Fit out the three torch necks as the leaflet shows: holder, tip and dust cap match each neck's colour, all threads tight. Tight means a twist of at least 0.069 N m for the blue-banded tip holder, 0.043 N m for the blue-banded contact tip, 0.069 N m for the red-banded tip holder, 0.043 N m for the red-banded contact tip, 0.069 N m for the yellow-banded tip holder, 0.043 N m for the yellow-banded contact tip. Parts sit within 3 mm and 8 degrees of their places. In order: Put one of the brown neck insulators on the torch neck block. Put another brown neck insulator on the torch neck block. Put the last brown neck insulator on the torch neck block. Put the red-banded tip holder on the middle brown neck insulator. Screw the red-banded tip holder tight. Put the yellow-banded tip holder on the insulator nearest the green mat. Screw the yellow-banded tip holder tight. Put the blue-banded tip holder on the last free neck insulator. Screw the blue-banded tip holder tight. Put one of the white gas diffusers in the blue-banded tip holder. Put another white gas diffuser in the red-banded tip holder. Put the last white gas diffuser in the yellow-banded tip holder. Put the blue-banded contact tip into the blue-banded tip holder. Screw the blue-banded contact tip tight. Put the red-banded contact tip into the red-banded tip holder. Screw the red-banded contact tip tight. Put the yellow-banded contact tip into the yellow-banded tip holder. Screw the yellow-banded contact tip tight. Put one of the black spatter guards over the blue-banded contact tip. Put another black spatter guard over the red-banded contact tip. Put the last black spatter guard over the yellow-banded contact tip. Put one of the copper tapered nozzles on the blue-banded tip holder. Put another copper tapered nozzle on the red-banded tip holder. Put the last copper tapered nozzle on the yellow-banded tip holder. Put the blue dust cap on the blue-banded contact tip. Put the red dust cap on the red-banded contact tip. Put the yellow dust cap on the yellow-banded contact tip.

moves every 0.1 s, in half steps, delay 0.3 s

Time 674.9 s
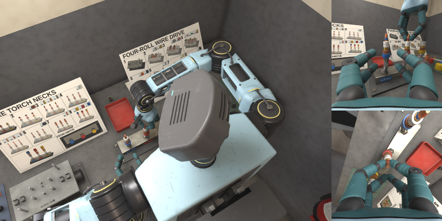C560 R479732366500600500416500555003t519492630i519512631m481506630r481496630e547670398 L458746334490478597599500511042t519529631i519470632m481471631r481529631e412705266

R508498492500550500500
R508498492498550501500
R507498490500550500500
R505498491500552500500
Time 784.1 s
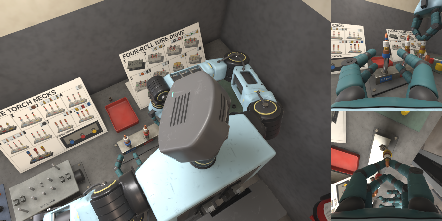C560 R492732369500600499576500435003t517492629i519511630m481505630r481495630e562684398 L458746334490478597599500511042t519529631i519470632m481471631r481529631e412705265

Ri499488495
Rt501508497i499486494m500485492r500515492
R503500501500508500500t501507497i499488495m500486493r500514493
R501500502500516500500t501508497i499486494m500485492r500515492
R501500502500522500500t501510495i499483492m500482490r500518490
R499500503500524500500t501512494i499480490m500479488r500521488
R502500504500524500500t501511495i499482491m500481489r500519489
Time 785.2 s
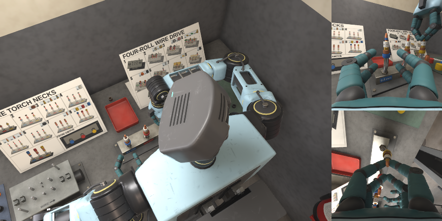C560 R491732370500600499566500425003t518492630i519512630m481505630r481495631e562685398 L458746334490478597599500511042t519529631i519470632m481471631r481529631e412705265

Ri499487494
Rt501508497i499486494m500485492r500515492
Rt501510496i499483492m500482490r500518490
Rt501513494i499478489m500478487r500522487
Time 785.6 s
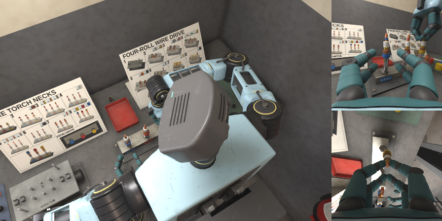C560 R491732370500600499562500421004t518492630i519512630m481506631r481495631e562685398 L458746334490478597599500511042t519529631i519470632m481471631r481529631e412705265

Rt501515492i499476487m500475484r500525484
Rt501517491i499473485m500473482r500527482
Ri499472484m500472481r500529481
Rt500517491i499472484
Ri499472484
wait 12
R503498501500502500500i499473484r500528481
R503498501500510500500i499472484
R502498504500520500500i499472484
R502498504500526500500i499472484
R502498504500530500500t501517491i499472484
R502498504500530500500i499472484
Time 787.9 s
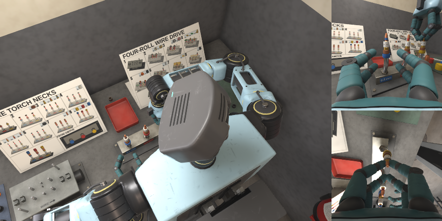C560 R491732371500600499557499418003t518492630i519511630m481505630r481495630e562685398 L458746334490478597599500511042t519529631i519470632m481471631r481529631e412705265

R502498504500530500500i499472484
R502498504500522500500i499472484
Ri499472483
Ri499472483
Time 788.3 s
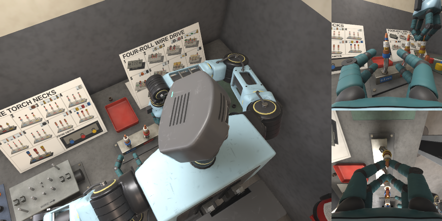C560 R491732371500600499543499410003t518492630i519511630m481505630r481495630e562686398 L458746334490478597599500511042t519529631i519470632m481471631r481529631e412705265

Ri498472483
Ri498472483
Ri498472483
Ri498472483
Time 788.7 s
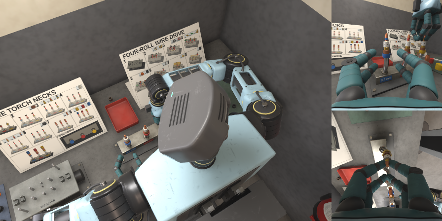C560 R490732371500600499539499408002t518492630i519511630m481505630r481495630e562686398 L458746334490478597599500511042t519529631i519470632m481471631r481529631e412705265

Ri498472483
Ri498472483
Ri498472483
Ri498472483
Ri498472483
Ri498472483
Ri498472483
Ri498472483
Ri498472483
Ri498472483
Ri498472483
Ri498472483
Ri498472483
Ri498472483
Ri498472483
Ri498472483
Ri498472483
Ri498472483
Ri498472483
Ri498472483
Ri498472483
Ri498472483
Ri498472483
Ri497472483
Ri497472483
Ri497472483
Ri497472483
Ri497472483
Ri497472483
Ri497472483
Ri497472483
Ri497472483
Ri497472483
Ri497472483
Ri497472483
Ri497472483
Ri497472483
Ri497472483
Ri497472483
Ri497472483
Ri497472483
Ri497472483
Ri497472483
Ri497472483
Ri497472483
Ri497472483
Ri497472483
Ri497472483
Ri497472483
Ri497472483
Ri496472483
Ri496472483
Ri496472483
Ri496472483
Ri496472483
R505498502500504500500i496472483
R503498503500514500500t502516491i496473483
R504498505500522500500t502516492i496473484r500527482
R504498505502528499500i496473484m500473482
R507498506502530499500i496473484
R507500506502532499500i496473484
R508498508500532500500i496473484
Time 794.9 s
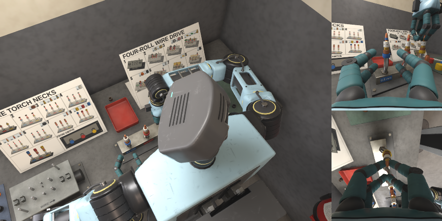C560 R490732372500600499532499405002t518492630i519511630m481505630r481495630e562686398 L458746334490478597599500511042t519529631i519470632m481471631r481529631e412705265

R510498507500532500500i496473484
R510498507500528500500i496473484
Ri496473484
R505500498500492500500i496473484
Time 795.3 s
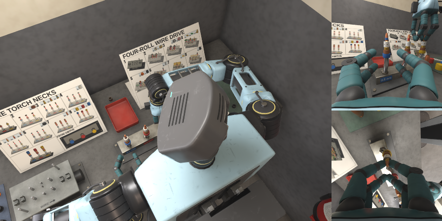C560 R490732373500600499516499401002t518492630i519511630m481505630r481495630e563687398 L458746334490478597599500511042t519529631i519470632m481471631r481529631e412705265

Ri496473484
Ri496473484
Ri496473484
Ri496473484
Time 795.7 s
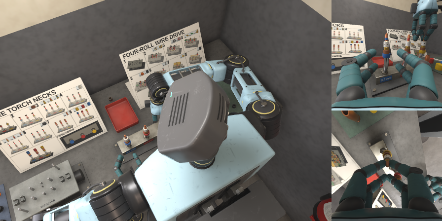C560 R490732373500600499509499400003t518492630i519511630m481505630r481495630e563687398 L458746334490478597599500511042t519529631i519470632m481471631r481529631e412705265

Ri496473484
R506498499500498500500i496473484
Ri496473484
Ri496473484
R506500499500498500500i496473484
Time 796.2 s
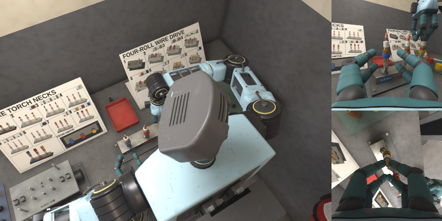C560 R490732373500600499513500401003t519492630i519511630m481505630r481495630e563687398 L458746334490478597599500511042t519529631i519470632m481471631r481529631e412705265

Rt500516492i497473484
Ri497473484
Ri497473484
Ri497473484
Ri497473484
Ri497473484
Ri497473484
Ri497473484
Ri497473484
Ri497473484
Ri497473484
Ri497473484
Ri497473484
Ri497473484
Ri497473484
Ri497473484
R504500498i497473484
Ri497473484
Ri497473484
Ri497473484
Ri497473484
Ri497473484
Ri497473484
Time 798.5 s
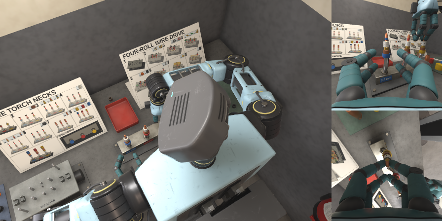C560 R490732373500600499514500401003t518491630i519511630m481505630r481495631e562687398 L458746334490478597599500511042t519529631i519470632m481471631r481529631e412705265

Ri497473484
Ri497473484
Rt501508496i498486493m500485492r500515492
Rt500501500i500501500m500499500r500499500
Rt500498500i500502500m500502500r500498500
Rt500496500i500504500m500504500r500496500
R502500499t500493500i500507500m500510500r500491500
Rt500491500i500508500r500491500
Rt500495501i500504501m500508500r500492500
R502498499i500499501
Ri500498501
